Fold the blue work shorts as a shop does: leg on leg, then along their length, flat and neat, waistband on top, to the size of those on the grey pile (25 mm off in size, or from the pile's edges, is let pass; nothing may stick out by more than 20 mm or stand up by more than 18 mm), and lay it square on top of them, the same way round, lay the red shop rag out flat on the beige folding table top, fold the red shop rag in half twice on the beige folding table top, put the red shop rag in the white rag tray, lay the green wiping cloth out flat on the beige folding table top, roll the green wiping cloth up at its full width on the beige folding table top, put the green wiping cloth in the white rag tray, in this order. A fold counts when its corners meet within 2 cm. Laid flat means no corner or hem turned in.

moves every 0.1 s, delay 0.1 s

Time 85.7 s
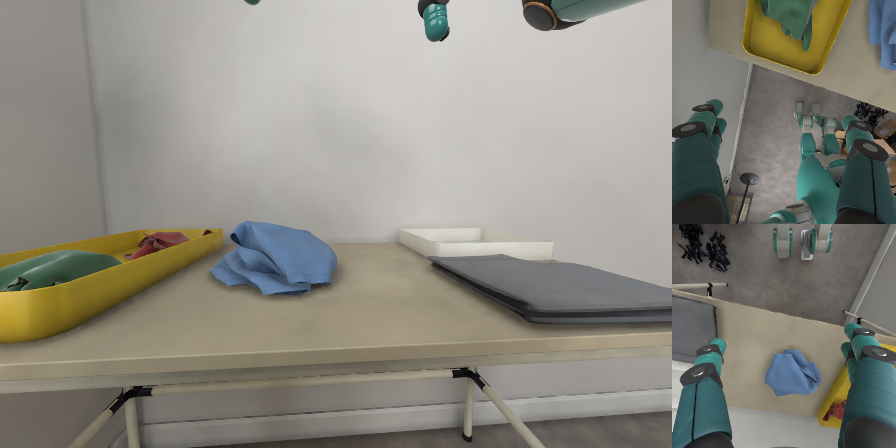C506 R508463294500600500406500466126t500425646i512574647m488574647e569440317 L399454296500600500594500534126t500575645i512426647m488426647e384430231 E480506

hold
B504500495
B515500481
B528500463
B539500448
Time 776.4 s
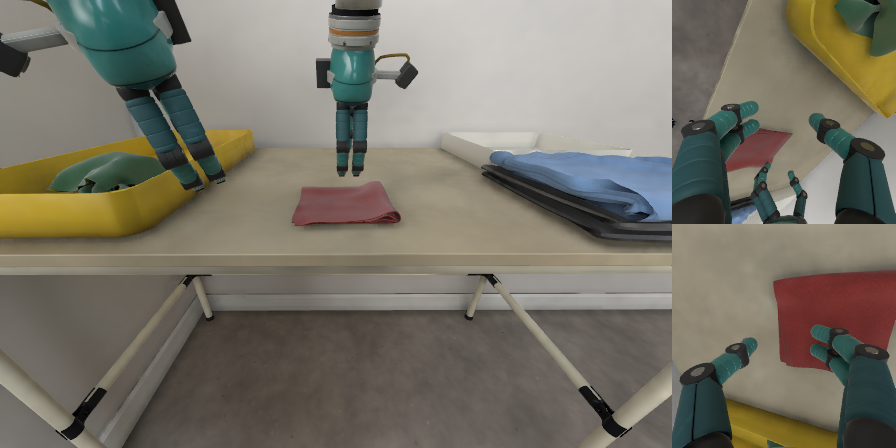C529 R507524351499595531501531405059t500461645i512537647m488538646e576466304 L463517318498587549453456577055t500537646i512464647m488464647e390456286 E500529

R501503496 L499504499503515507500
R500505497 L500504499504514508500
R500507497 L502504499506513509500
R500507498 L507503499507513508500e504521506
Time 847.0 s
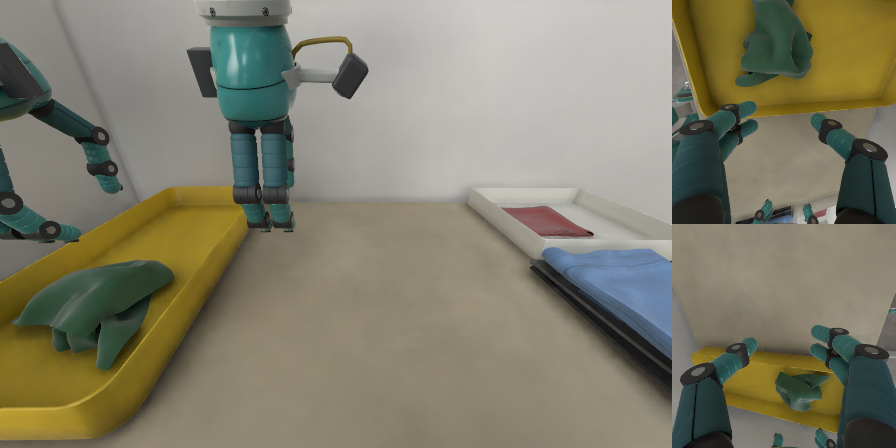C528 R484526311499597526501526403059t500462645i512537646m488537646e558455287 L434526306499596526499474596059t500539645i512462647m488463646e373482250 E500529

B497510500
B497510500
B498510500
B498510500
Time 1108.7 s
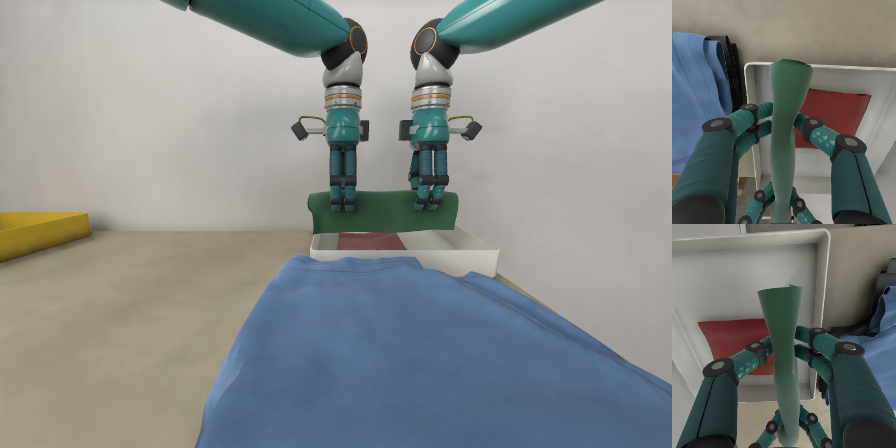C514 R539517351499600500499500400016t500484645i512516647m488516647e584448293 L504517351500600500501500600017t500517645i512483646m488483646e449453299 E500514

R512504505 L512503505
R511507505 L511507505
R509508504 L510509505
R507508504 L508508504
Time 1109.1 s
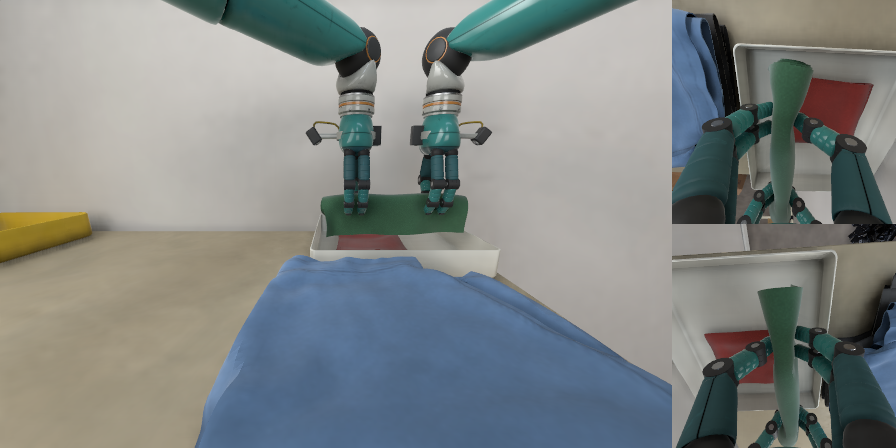C514 R544519353500600500499500400016t500484645i512516647m488516647e587450293 L509519353500600500501500600017t500517645i512483646m488483646e457456298 E500514

R505506503 L505506503
R502504502 L502503502
R500501501
hold
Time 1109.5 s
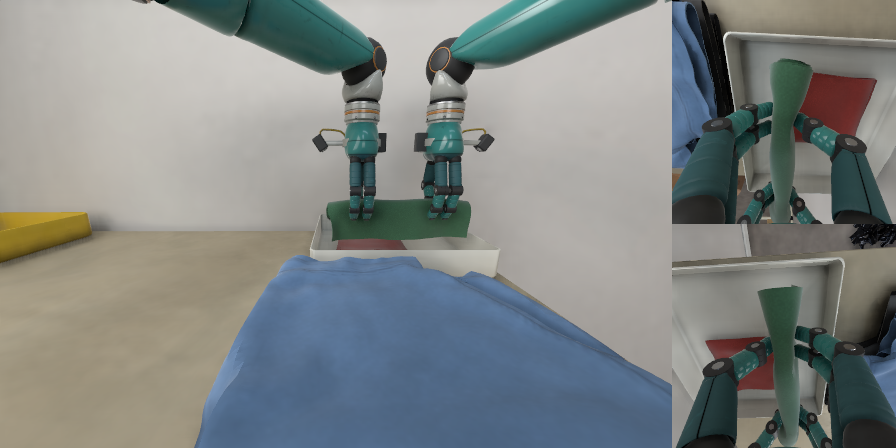C514 R546521354500600500499500400016t500484645i512516647m488516647e587451293 L511521354500600500501500600017t500517645i512483646m488483646e462459298 E500514

hold
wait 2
R500504500 L500504501
R501508501 L500509501
R500512502 L500513501
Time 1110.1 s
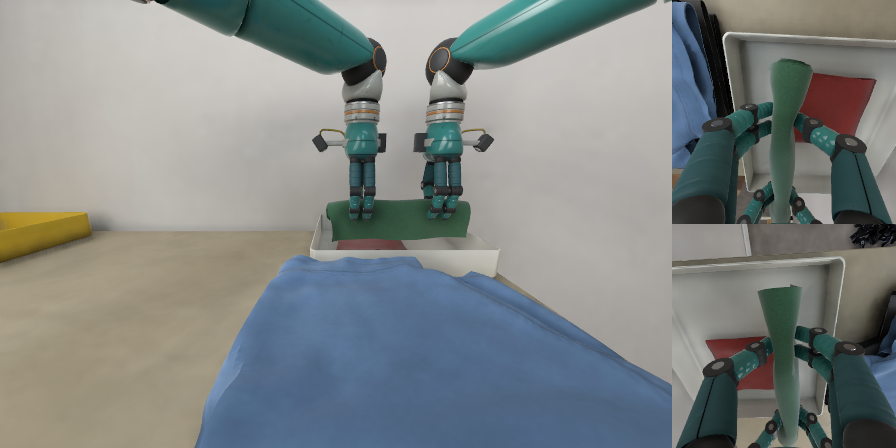C514 R546522354500600500499500400016t500484645i512517647m488516647e587452293 L511522354500600500501500600017t500517645i512483646m488483646e462459298 E500514

R500514502e497504502 L500514502
R500515502 L500513502
R499513501 L499512501
R500511500 L499511501
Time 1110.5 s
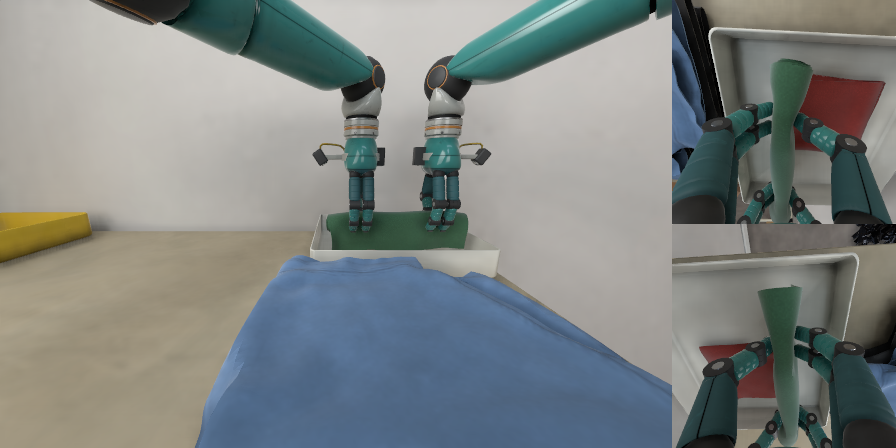C514 R546528355500600500499500400016t500484645i512517647m488516647e586454294 L511528355500600500501500600017t500517645i512483646m488483646e463463298 E500514

R500509501 L500509501
R500508500 L501508500
R500507499 L500507500
R500505498 L500505499
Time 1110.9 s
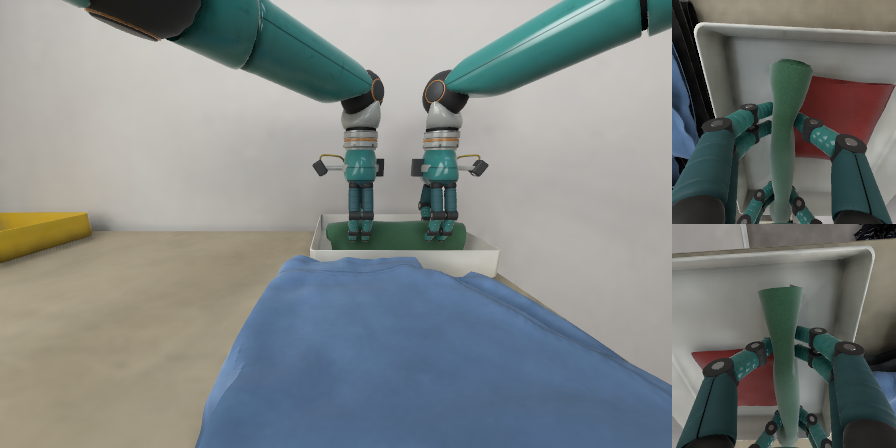C514 R547536364500600500501500400016t500484645i512517647m488516647e588460303 L512536363500600500500500600017t500517645i512483646m488483646e466469305 E500514

R500504498 L500504497e497497501
R501503497 L500503496
R501503496 L500503496
R501503496 L500503496
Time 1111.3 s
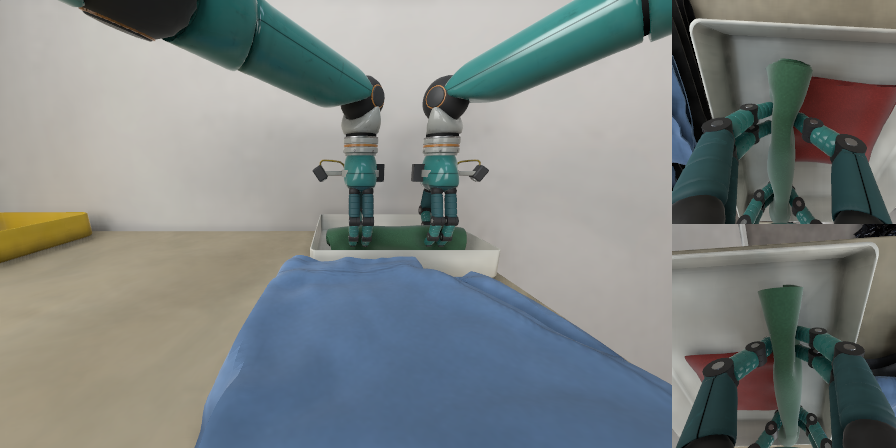C514 R546534354500600500499500400016t500484645i512517647m488516647e586457294 L511534354500600500501500600017t500517645i512483646m488483646e462465298 E500514

R500504495 L500504496
R500504495 L500504496
R500504496 L499503496
R500503497 L499502496
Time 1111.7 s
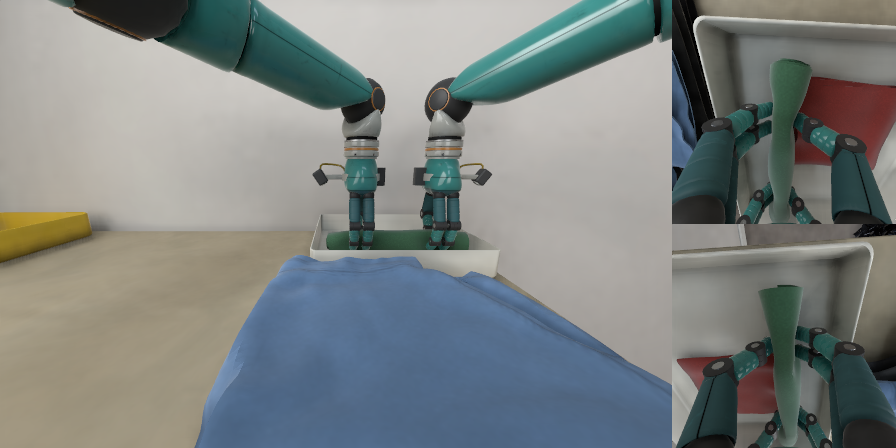C514 R546536352500600500499500400016t500484645i512517647m488516647e588458293 L511536352500600500501500600017t500517645i512483646m488483646e460465299 E500514

R500502498 L500502497
hold
hold
hold
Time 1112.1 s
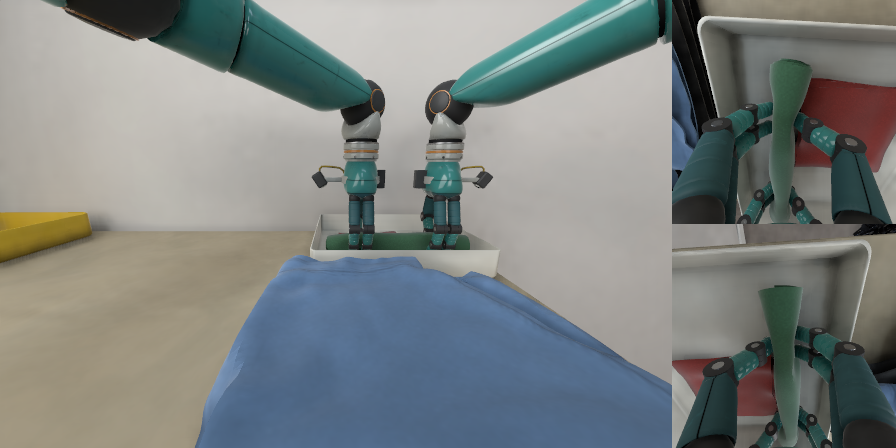C514 R546537351500600500499500400016t500484645i512517647m488516647e589458293 L511537351500600500501500600017t500517645i512483646m488483646e459465299 E500514

R500501499 L500501499
L500502498
R500502498 L500503498
R500503497 L500503498
R500504497 L500503498
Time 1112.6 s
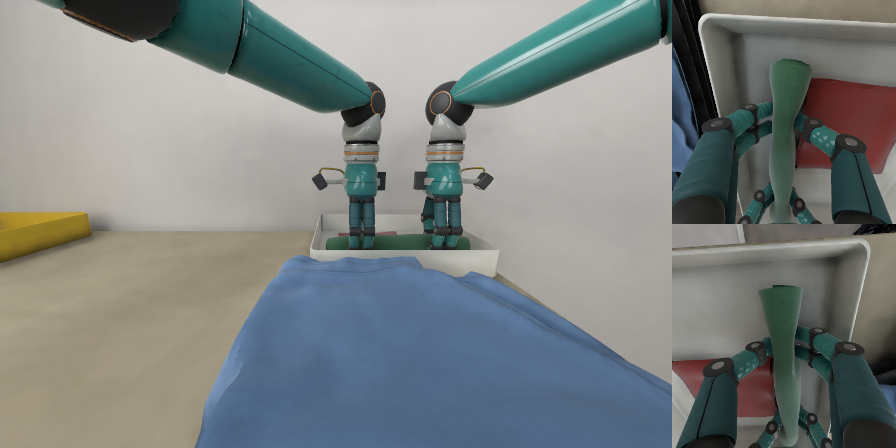C514 R546537351500600500499500400016t500484645i512517647m488516647e589458293 L511538350500600500501500600017t500517645i512483646m488483646e458465299 E500514

R500503497 L500503498
R500503497 L500503498
R500503498 L500503498
R500503499 L500503499
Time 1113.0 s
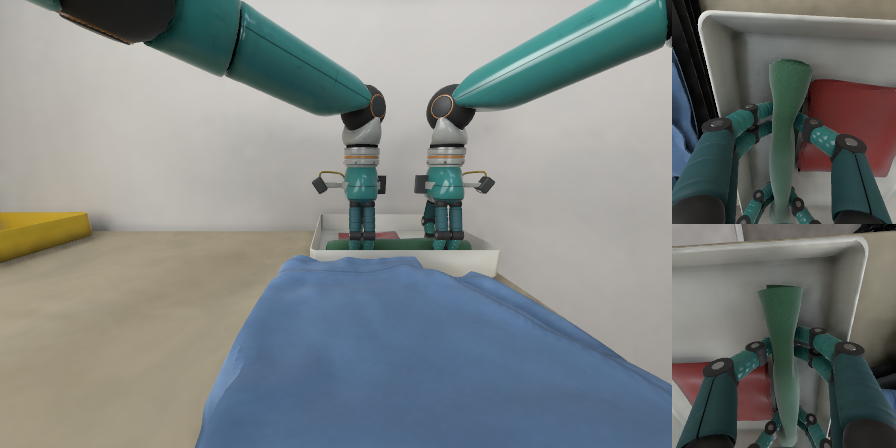C514 R546539349500600500499500400016t500484645i512517647m488516647e590458293 L511539349500600500501500600017t500517645i512483646m488483646e457466299 E500514

hold
L500501500
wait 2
R500500500
hold
Rt500496501i500503500m500503500 Lt500504501i500497501m500497501
Rt500490501i500509500m500509500 Lt500510501i500491501m500491501
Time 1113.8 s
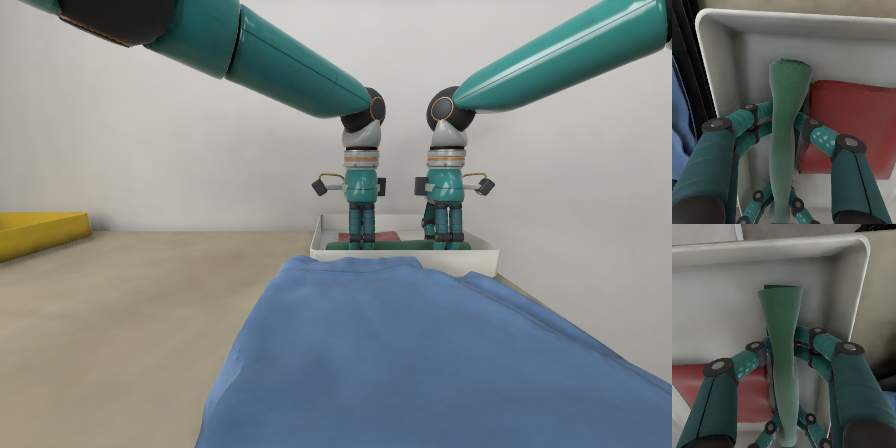C514 R546540349500600500499500400016t500484645i512517647m488516647e590459293 L511540349500600500501500600017t500517645i512483646m488483646e457466299 E500514

Rt500486500i500513500m500513500 Lt500514500i500487500m500487500
Rt500488500i500511500m500512500 Lt500511500m500489500
hold
Lm500496500
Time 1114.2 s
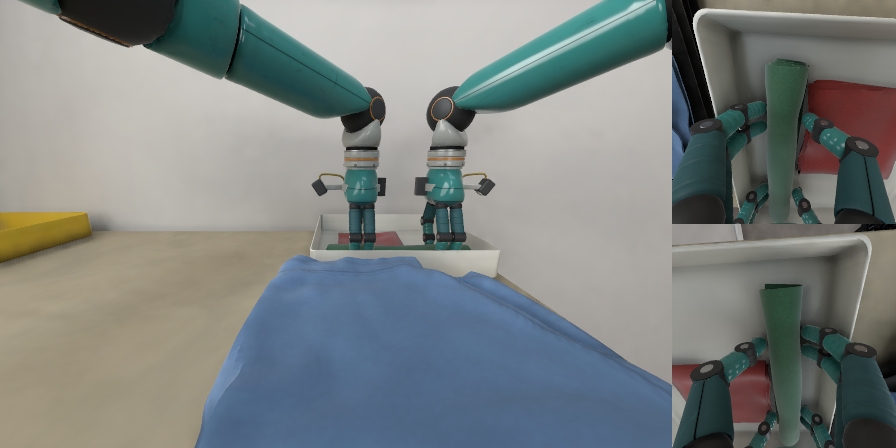C514 R546540349500600500499500400041t500470646i512528647m488528647e590459293 L511540349500600500501500600041t500530645i512472647m488472647e457466299 E500514

hold
Li500499500m500499500
Rm500501500
hold
Lm500499500
hold
Rm500501500
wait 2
L500499500
R499499501e497496501 L500498501
R499497501 L500497501
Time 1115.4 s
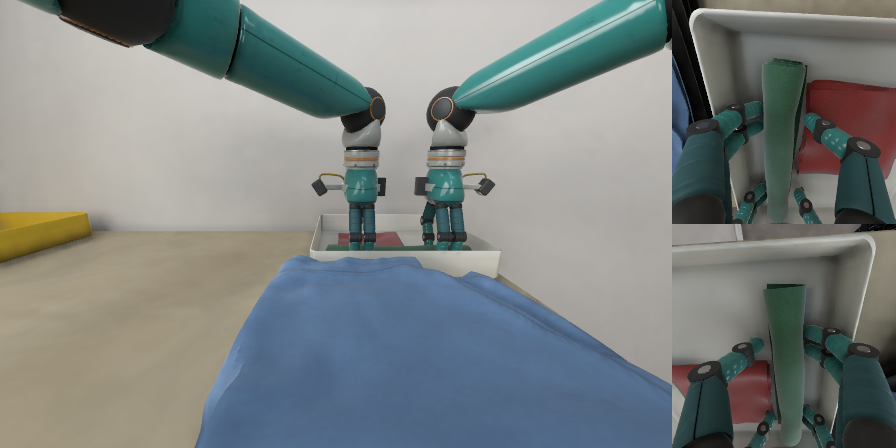C514 R546540349500600500499500400045t500469646i512530647m488531647e590459293 L511540349500600500501500600045t500531645i512470647m488470647e457466299 E500514

R500495502 L499495501
R500493501m500499500 L500493501
R500492500 L501492500
R500491500 L501491500
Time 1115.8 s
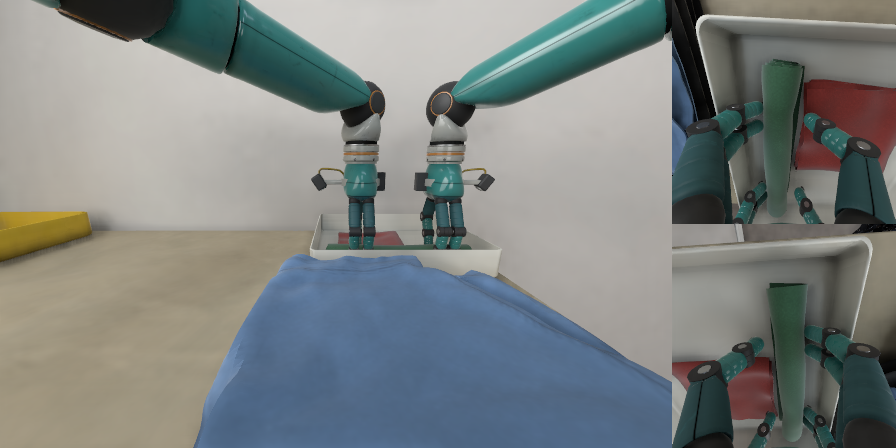C514 R546537350500600500499500400045t500469646i512530647m488531647e589457293 L511537350500600500501500600045t500531645i512470647m488469647e457465299 E500514

R500489500 L500489500
R500488500 L500488500e500490499
R500488500 L500487499
R501486500 L500485499
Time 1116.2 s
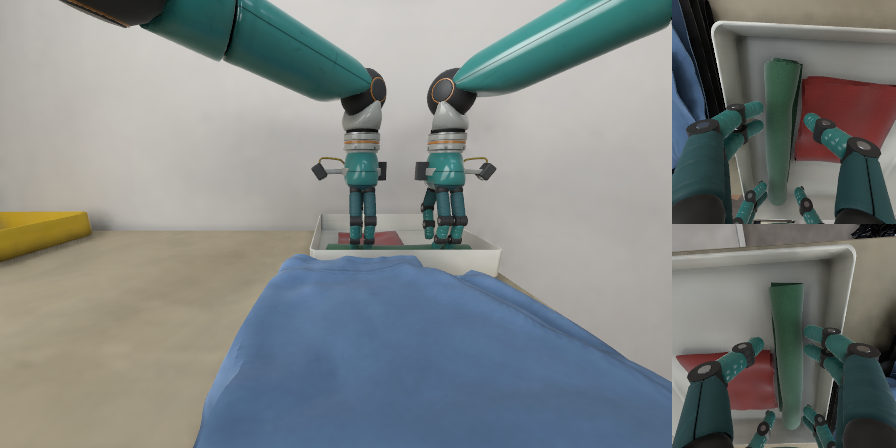C514 R546533350500600500499500400044t500469646i512530647m488530647e590455292 L511532350500600500501500600045t500531645i512470647m488469647e457462299 E500514

R501483499 L500483499
R500482499 L500481499
R500481499 L500481499
R499480498e500487497 L500481498
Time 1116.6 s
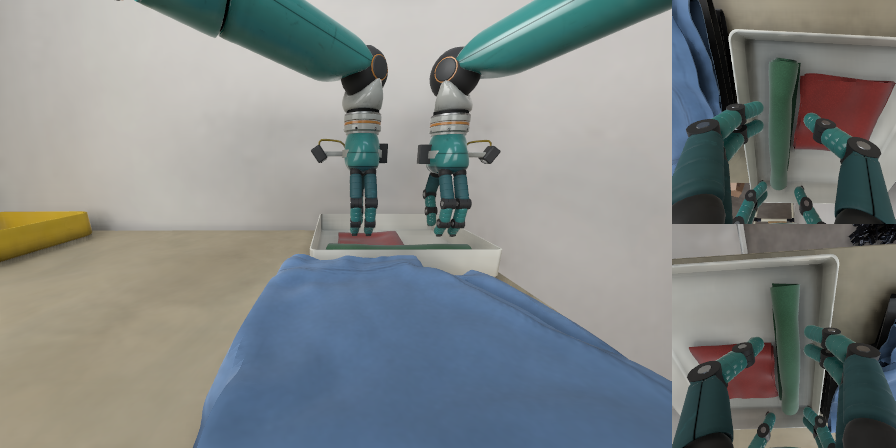C514 R546525349500600500499500400044t500469646i512530647m488530647e591451291 L511525349500600500501500600045t500531645i512470647m488469647e456457299 E500514

R500480498 L500480498
R500480498 L500479497
R501482497 L499481497
R500483497 L500483497
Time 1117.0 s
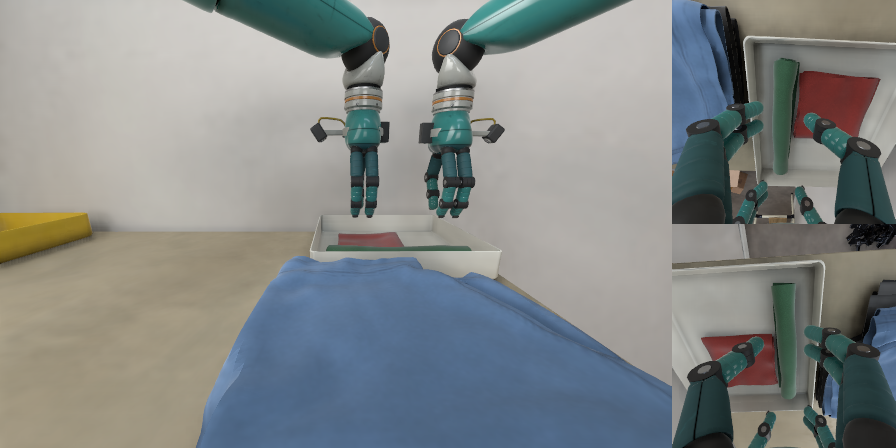C514 R548521357500600500500500400044t500469646i512530647m488530647e594451299 L513520356500600500500500600045t500531645i512470647m488469647e458457306 E500514

R500487498 L500488498
R500494499
R500498500 L500498500
L500500500
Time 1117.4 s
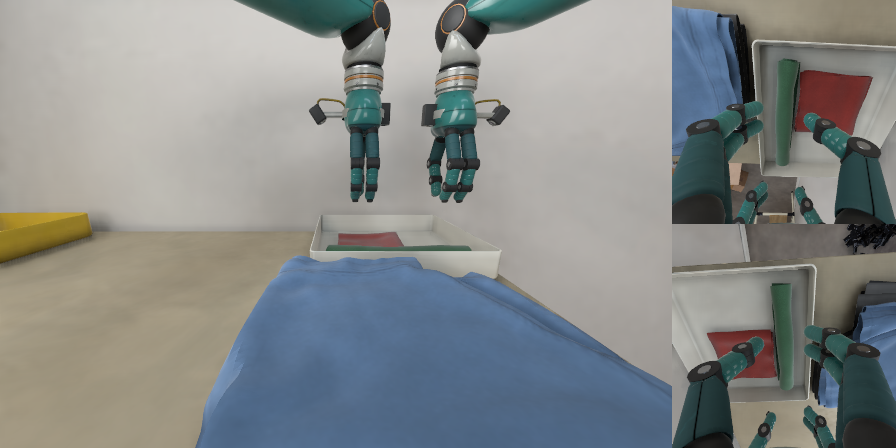C514 R548515356500600500501500400044t500469646i512530647m488530647e594449298 L512515355500600500500500600045t500531645i512470647m488469647e457454305 E500514

hold
R500499500t500496500i500504500m500504500e502505500 L500499500t500505500i500496500m500496500
R500493497501500500500t500488500i500513500m500512500 L498493498501500500500t500513500i500487500m500488500
R501485493502500500500t500480500i500520500m500520500 L496486494502500500500t500521500i500479500m500480500
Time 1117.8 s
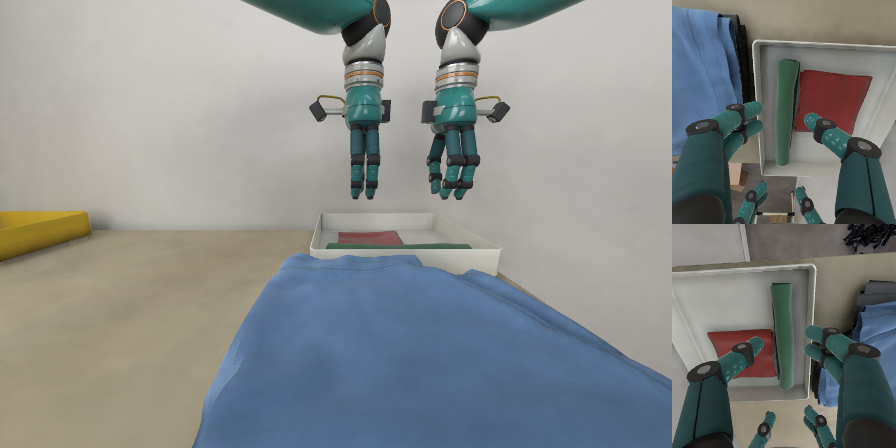C514 R546511347500600500499500400047t500467646i512531647m488532647e592445289 L511510347500600500501500600048t500533645i512468647m488468647e454450298 E500514

R500475489504500500500t500475500i500526500m500526500 L493475490504500500500t500525500i500474500m500474500
R500474485504500500500t500475500i500525500m500528500 L491473486504500500500t500528500i500476500m500472500
R500473484505500500500t500474499i500526499m500522500e512482485 L489473484504500500500t500523501i500476500m500478500
R500475483504500500500m500513500 L487476482504500500500
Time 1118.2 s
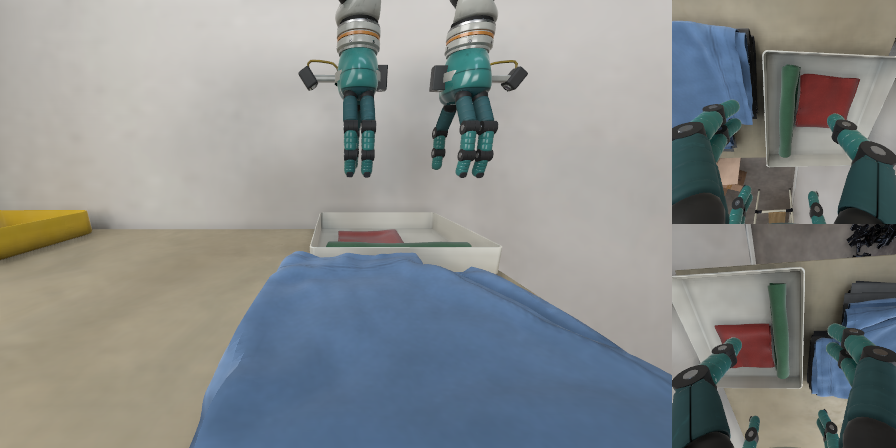C514 R546499343499600506499506400104t500439646i512560648m488561647e597440285 L507499343500600506501494600107t500563646i512440647m488438648e447442297 E500514

R500477481504500500500t500490499m500509499 L486478481505500500500t500506500i500490499m500491499e475478491
R500480480505500500500 L486480480505500500500t500505498
R501482478505500500500 L486483478504500500500t500502499
R500483475504500500500 L485484476504500500500t500502499i500499500
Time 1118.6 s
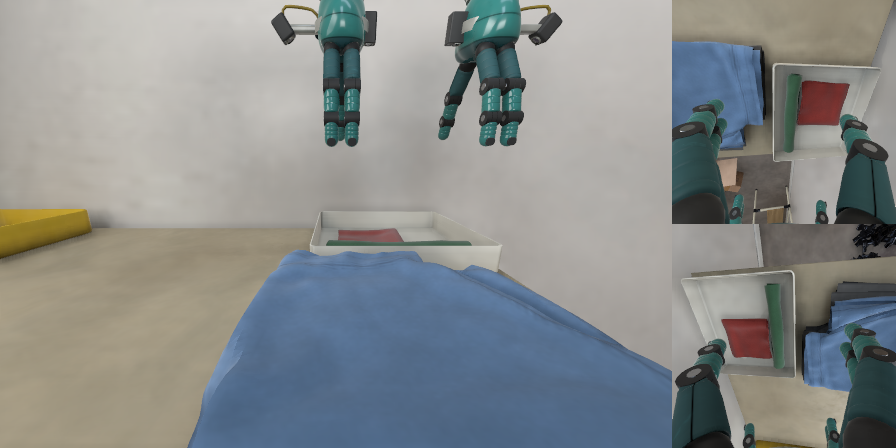C514 R546489334500599514499514401126t500425645i512574646m488573647e602433278 L501489334500599514501486599126t500574646i512427647m488426646e435433293 E500514

R499485473504500500500m500501500 L483484474505500500500
R499486471505500500500e513490482 L482484472505500500500e474483485
R500487468505500500500 L480486470504500500500
R500488467505500500500 L479489467504500501500
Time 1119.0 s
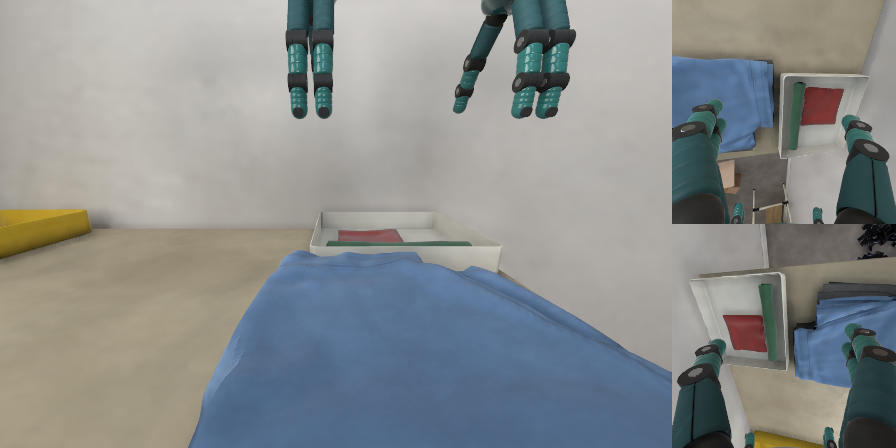C514 R546482322500598522499522402126t500425645i512574646m488574646e608430271 L493482322500597522501478597126t500575645i512426647m488426646e423426288 E500514

R500490465504500500500 L478490466504500501500
R500491464504500500500 L478490467504500500500e474489480
R501494469504500500500 L481494471504500500500
R501497477 L486497477503500500500
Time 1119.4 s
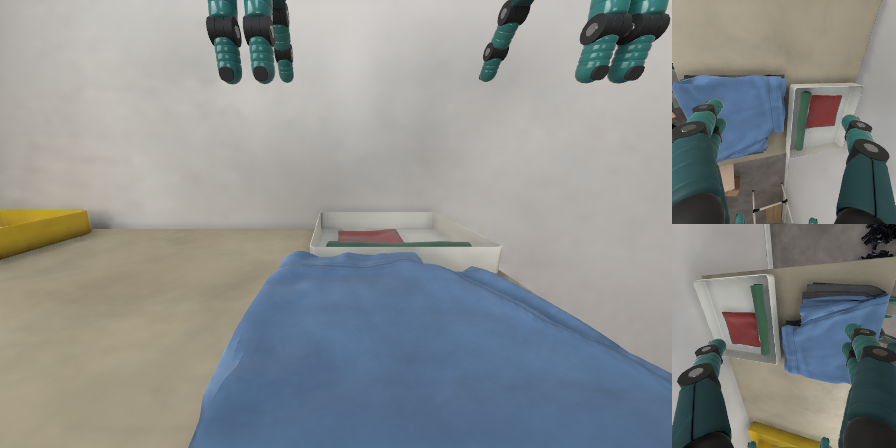C514 R546478306500596529499529404126t500425645i512574646m488574646e614428262 L484478308500596529501471596126t500575645i512426647m488426646e411421280 E500514

R501499489500500500500 L492499488
R500500497500500500500
hold
hold
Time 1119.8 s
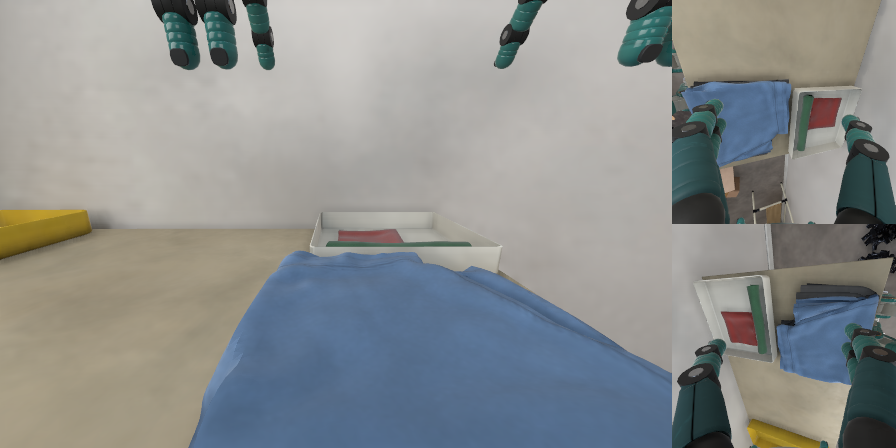C514 R546478302500595531499531405126t500425645i512574646m488574646e616428259 L481477303500595531501469595126t500575645i512426647m488426646e406420276 E500514

R499509502t500505500i500495500m500495500e499499500
R499520503501500500500t500513500i500488500m500488500
R500529505503500500500i500488500m500488500
R501535507503500500500t500511500i500489500m500489500
